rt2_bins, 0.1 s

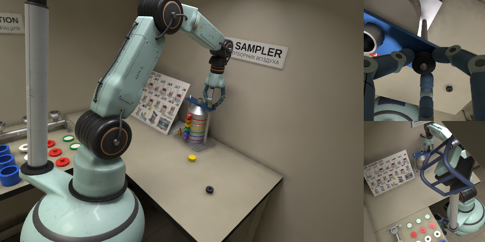R 480 -145 233, 0 0 -100, -43 -90 -1, 28, tips 0 -22 146, 20 8 145, -17 14 146. Base. Camera -433 -408 586, 82 36 -43, 44 -89 10

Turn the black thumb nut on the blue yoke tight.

0 128 128 128 128 128 128 184 128 126 128 129 130 129 126 127 129 128 128 128
